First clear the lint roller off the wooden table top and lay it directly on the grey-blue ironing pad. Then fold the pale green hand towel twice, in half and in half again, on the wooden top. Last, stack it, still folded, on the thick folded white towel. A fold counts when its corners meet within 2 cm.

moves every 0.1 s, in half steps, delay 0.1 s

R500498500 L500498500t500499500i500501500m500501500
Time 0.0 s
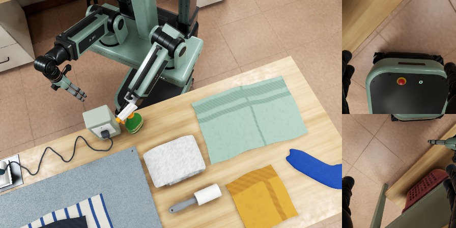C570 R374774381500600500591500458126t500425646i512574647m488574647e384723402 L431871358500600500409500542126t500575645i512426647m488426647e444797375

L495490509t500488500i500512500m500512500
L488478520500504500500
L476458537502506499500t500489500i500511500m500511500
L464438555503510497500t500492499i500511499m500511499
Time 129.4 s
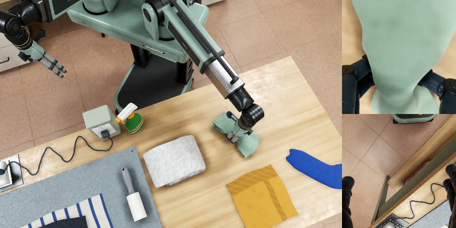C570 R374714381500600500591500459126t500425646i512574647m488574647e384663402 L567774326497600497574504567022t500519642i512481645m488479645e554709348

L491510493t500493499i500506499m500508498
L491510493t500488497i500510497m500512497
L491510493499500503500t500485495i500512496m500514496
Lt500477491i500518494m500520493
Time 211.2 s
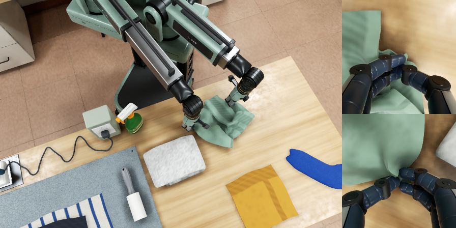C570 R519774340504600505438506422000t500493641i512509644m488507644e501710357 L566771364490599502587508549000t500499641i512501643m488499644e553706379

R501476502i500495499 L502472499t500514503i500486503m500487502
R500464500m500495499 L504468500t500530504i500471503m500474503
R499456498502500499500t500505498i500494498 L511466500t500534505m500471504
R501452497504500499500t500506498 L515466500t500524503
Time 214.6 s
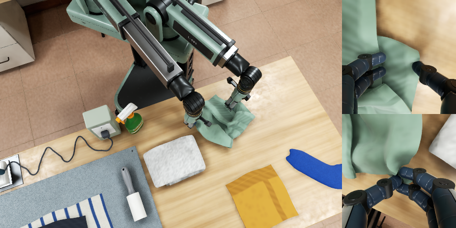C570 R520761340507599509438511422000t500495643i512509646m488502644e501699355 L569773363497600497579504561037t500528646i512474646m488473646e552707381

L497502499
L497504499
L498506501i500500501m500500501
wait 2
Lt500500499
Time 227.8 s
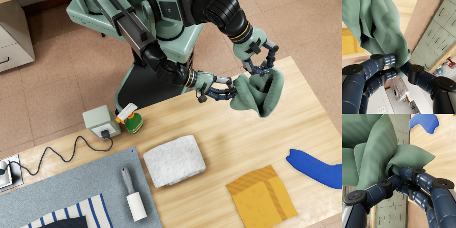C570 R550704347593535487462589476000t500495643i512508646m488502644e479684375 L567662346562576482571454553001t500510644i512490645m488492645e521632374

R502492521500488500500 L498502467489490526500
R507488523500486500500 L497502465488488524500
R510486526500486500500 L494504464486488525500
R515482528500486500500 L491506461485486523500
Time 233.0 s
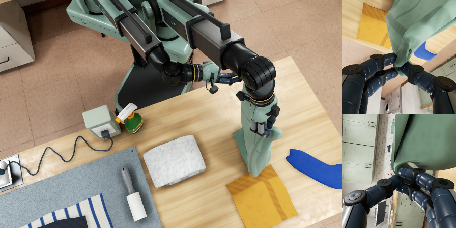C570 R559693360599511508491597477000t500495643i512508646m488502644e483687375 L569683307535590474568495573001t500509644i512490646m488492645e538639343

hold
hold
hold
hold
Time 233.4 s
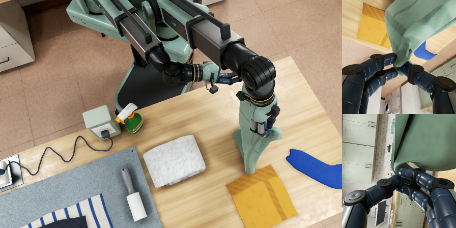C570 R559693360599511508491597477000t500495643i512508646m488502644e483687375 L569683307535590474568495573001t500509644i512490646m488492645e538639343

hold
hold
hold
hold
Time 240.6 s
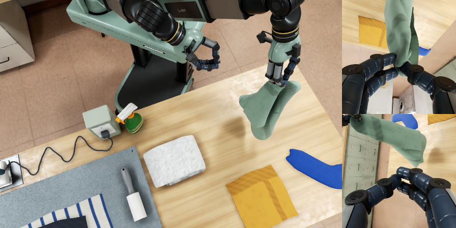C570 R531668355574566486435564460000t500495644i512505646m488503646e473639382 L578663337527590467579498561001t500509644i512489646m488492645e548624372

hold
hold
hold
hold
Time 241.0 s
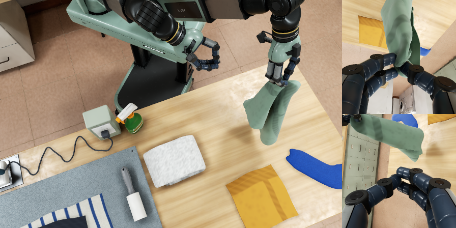C570 R531668355574566486435564460000t500495644i512505646m488503646e473639382 L578663337527590467579498561001t500509644i512489646m488492645e548624372

hold
hold
hold
hold
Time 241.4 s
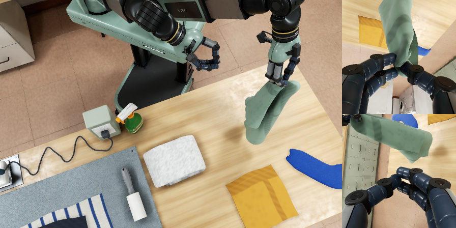C570 R531668355574566486435564460000t500495644i512505646m488503646e473639382 L578663337527590467579498561001t500509644i512489646m488492645e548624372

hold
hold
hold
hold
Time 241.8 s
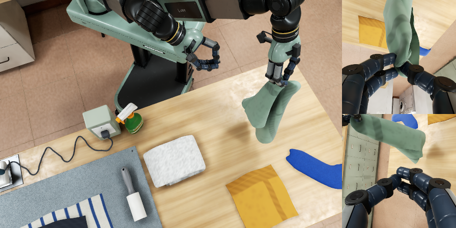C570 R531668355574566486435564460000t500495644i512505646m488503646e473639382 L578663337527590467579498561001t500509644i512489646m488492645e548624372

hold
hold
hold
hold
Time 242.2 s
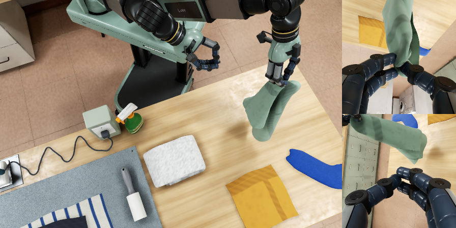C570 R531668355574566486435564460000t500495644i512505646m488503646e473639382 L578663337527590467579498561001t500509644i512489646m488492645e548624372

hold
hold
hold
hold
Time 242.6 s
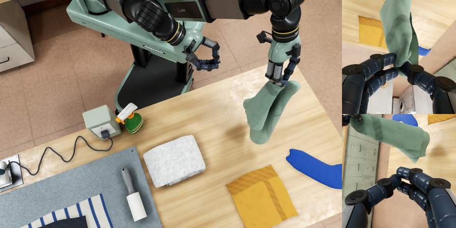C570 R531668355574566486435564460000t500495644i512505646m488503646e473639382 L578663337527590467579498561001t500509644i512489646m488492645e548624372

hold
hold
hold
hold
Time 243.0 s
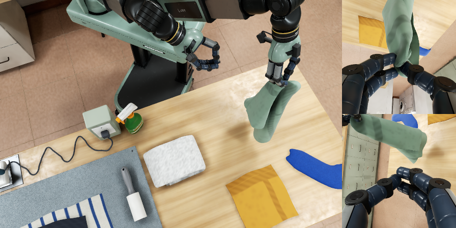C570 R531668355574566486435564460000t500495645i512505646m488503646e473639382 L578663337527590467579498561001t500509644i512489646m488492645e548624372

hold
hold
hold
hold
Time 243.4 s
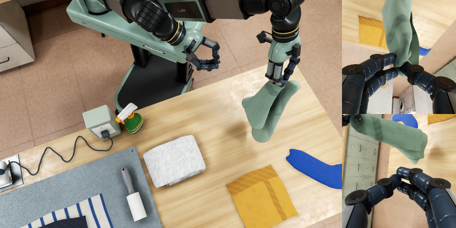C570 R531668355574566486435564460000t500495644i512505646m488503646e473639382 L578663337527590467579498561001t500509644i512489646m488492645e548624372

hold
hold
hold
hold
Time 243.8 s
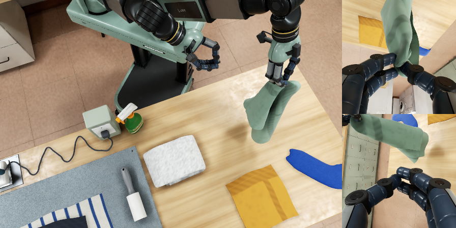C570 R531668355574566486435564460000t500495644i512505646m488503646e473639382 L578663337527590467579498561001t500509644i512489646m488492645e548624372

hold
hold
hold
hold
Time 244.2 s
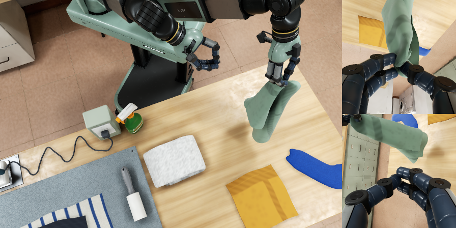C570 R531668355574566486435564460000t500495645i512505646m488503646e473639382 L578663337527590467579498561001t500509644i512489646m488492645e548624372

hold
hold
hold
hold
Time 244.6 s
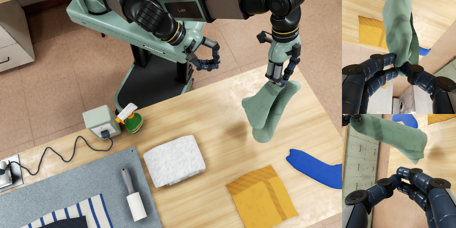C570 R531668355574566486435564460000t500495644i512505646m488503646e473639382 L578663337527590467579498561001t500509644i512489646m488492645e548624372

hold
hold
hold
hold
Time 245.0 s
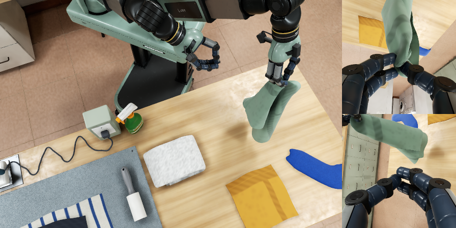C570 R531668355574566486435564460000t500495645i512505646m488503646e473639382 L578663337527590467579498561001t500509644i512489646m488492645e548624372

hold
hold
hold
hold
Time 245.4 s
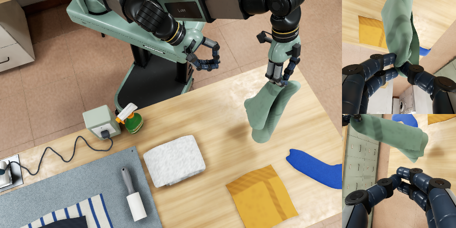C570 R531668355574566486435564460000t500495644i512505646m488503646e473639382 L578663337527590467579498561001t500509644i512489646m488492645e548624372

hold
hold
hold
hold
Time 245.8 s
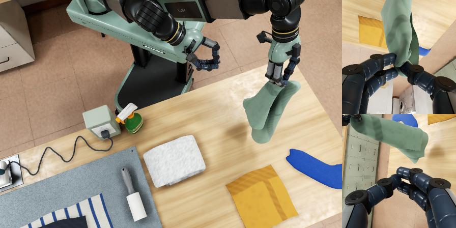C570 R531668355574566486435564460000t500495644i512505646m488503646e473639382 L578663337527590467579498561001t500509644i512489646m488492645e548624372

hold
hold
hold
hold
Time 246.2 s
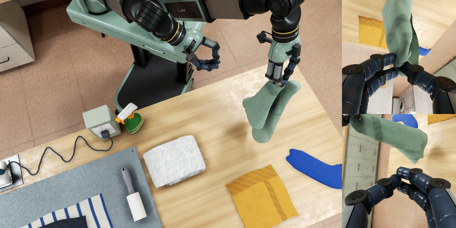C570 R531668355574566486435564460000t500495645i512505646m488503646e473639382 L578663337527590467579498561001t500509644i512489646m488492645e548624372

hold
hold
hold
hold
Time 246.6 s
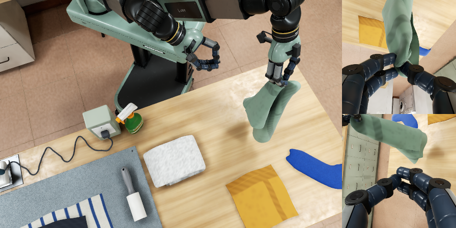C570 R531668355574566486435564460000t500495644i512505646m488503646e473639382 L578663337527590467579498561001t500509644i512489646m488492645e548624372

hold
hold
hold
hold
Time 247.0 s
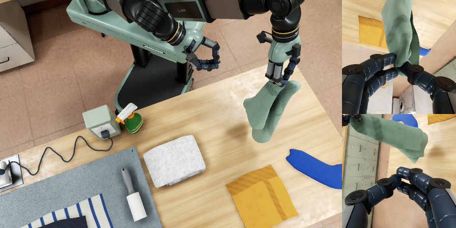C570 R531668355574566486435564460000t500495644i512505646m488503646e473639382 L578663337527590467579498561001t500509644i512489646m488492645e548624372

hold
hold
hold
hold
hold
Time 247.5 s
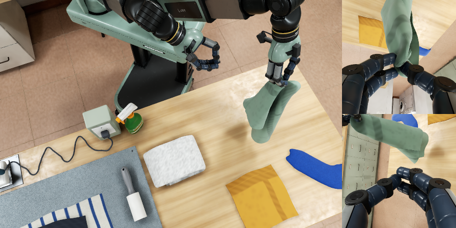C570 R531668355574566486435564460000t500495644i512505646m488503646e473639382 L578663337527590467579498561001t500509644i512489646m488492645e548624372

hold
hold
hold
hold
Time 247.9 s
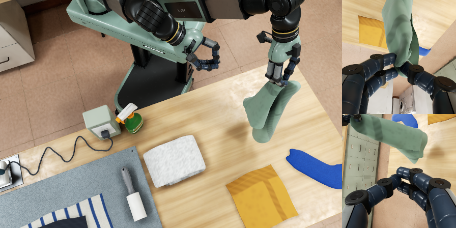C570 R531668355574566486435564460000t500495644i512505646m488503646e473639382 L578663337527590467579498561001t500509644i512489646m488492645e548624372

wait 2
R493512498494500502500t500499500i500500499m500501500 L496502500
R490526497489498504500t500491501i500509500m500509501 L493506498500498500500
R486548497481498505500t500479501i500521501m500517501 L490514497500496500500
R481562495475498508500t500475501i500523501m500523501 L488518498500494500500
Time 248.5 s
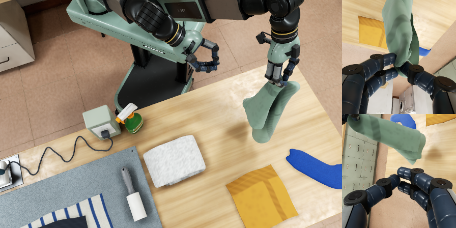C570 R530671354573567484434562457000t500491645i512508646m488507646e473640383 L578664337528590467579499562001t500509644i512489646m488492645e548624372

R476574494469498510500i500520500m500521500 L487522499500494500500
R476578494468496511500 L484522498500492500500
R478582494466496511500 L484524498500492500500
R480582493466496511500i500502500m500503500 L483524496499492498500
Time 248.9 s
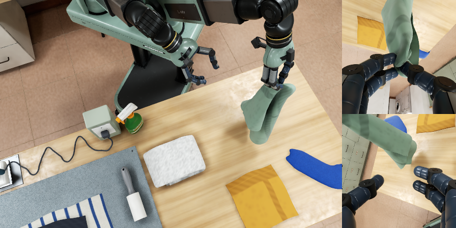C570 R527683353570567473432549446043t500469646i512530646m488529646e471651388 L576668337529590468576499565001t500509644i512489646m488492645e546628371

R484584491466496511500 L481522495499492498500
R487584488466496511500 L473520491500490500500
R496588484466496511500 L461518489500484500500
R503592481466498511500 L454516486500478500500
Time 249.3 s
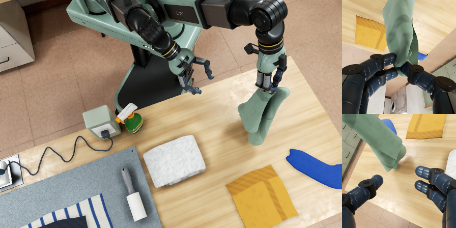C570 R524698351566565462431533436045t500468646i512531646m488531646e470664393 L573672336531590470573498569001t500509644i512490646m488492645e542632370

R513596478466498511500 L444512483500474500500
R516596476468498511500 L439510481500472500500
R518592476468496511500 L436508480500474500500
R519586477469496510500 L441508480500476500500
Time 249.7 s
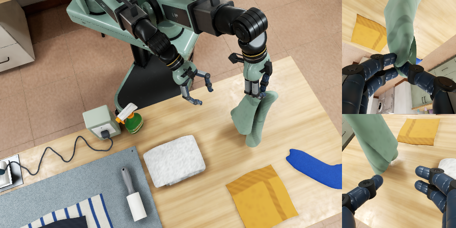C570 R527715347563560450430515430045t500468646i512531646m488531646e472679396 L564675333535590475561498579001t500509644i512490646m488492645e533634366

R516570481475498508500 L451506485500480500500
R511552485481498505500 L463504489500484500500
R505530491 L476502494
hold
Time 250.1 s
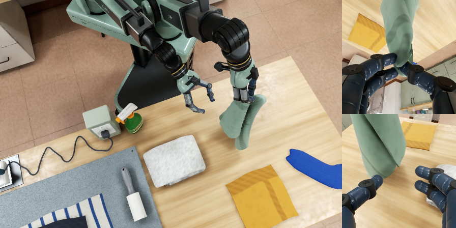C570 R530726343561555443431501427045t500468646i512531646m488531646e476692397 L556676331538590479552498586001t500509644i512490646m488492645e525636362

hold
hold
hold
hold
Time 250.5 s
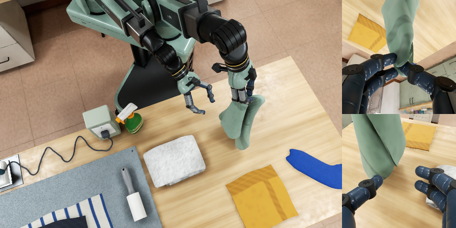C570 R530727343561555443431500427045t500468646i512531646m488531646e476694397 L555676330538590479551498586001t500509644i512490646m488492645e524636362

hold
hold
hold
hold
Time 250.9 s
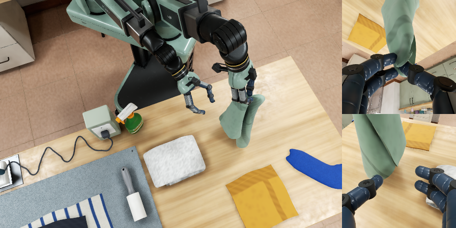C570 R530727343561555443431500427045t500468646i512531646m488531646e476694397 L556676330538590479551498586001t500509644i512490646m488492645e524636362

hold
hold
hold
hold
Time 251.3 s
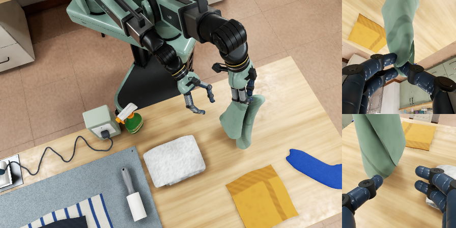C570 R530727343561555443431500427045t500468646i512531646m488531646e476694397 L556676330538590479551498586001t500509644i512490646m488492645e524636362

hold
hold
hold
hold
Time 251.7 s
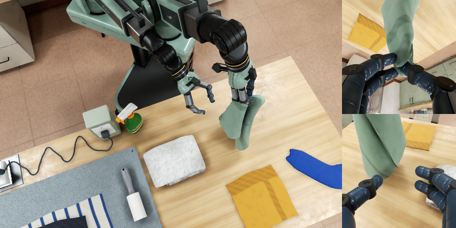C570 R530727343561555443431500427045t500468646i512531646m488531646e476694397 L556676330538590479551498586001t500509644i512490646m488492645e524636362

hold
hold
hold
hold
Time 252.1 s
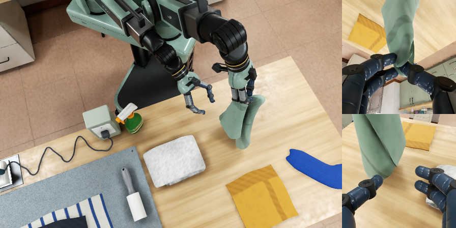C570 R530727343561555443431500427045t500468646i512531646m488531646e476694397 L556676330538590479551498586001t500509644i512490646m488492645e524636362

hold
hold
hold
hold
hold
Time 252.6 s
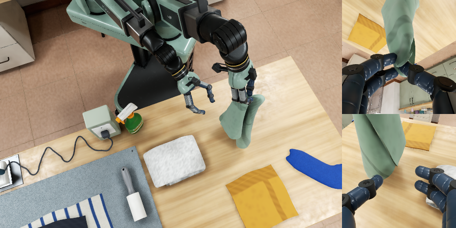C570 R530727343561555443431500427045t500468646i512531646m488531646e476694397 L556676330538590479551498586001t500509644i512490646m488492645e524636362

hold
hold
hold
hold
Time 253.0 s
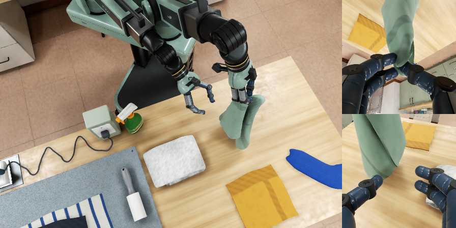C570 R530727343561555443431500427045t500468646i512531646m488531646e476694397 L556676330538590479551498586001t500509644i512490646m488492645e524636362

hold
hold
hold
hold
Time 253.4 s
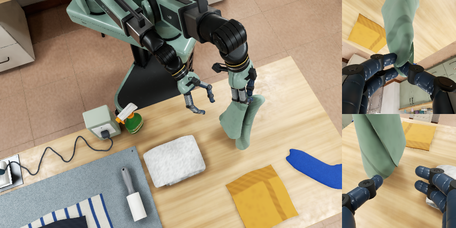C570 R530727343561555443431500427045t500468646i512531646m488531646e476694397 L556676330538590479551498586001t500509644i512490646m488492645e524636362

hold
hold
hold
hold
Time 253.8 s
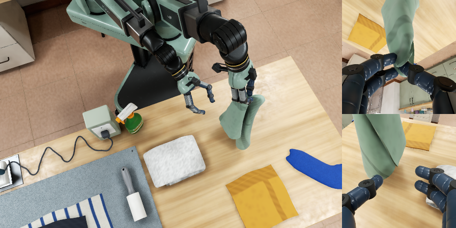C570 R530727343561555443431500427045t500468646i512531646m488531646e476694397 L556676330538590479551498586001t500509644i512490646m488492645e524636362

hold
hold
hold
hold
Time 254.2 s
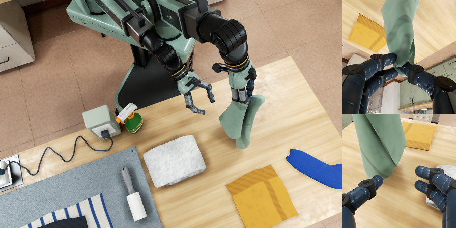C570 R530727343561555443431500427045t500468646i512531646m488531646e476694397 L556676330538590479551498586001t500509644i512490646m488492645e524636362

hold
R503506490500498500500
R506514478500494500500 L495498498
R510524466500488500500 L492498497
R514528458499486498500 L490498497
R515528457499488498500 L490498497
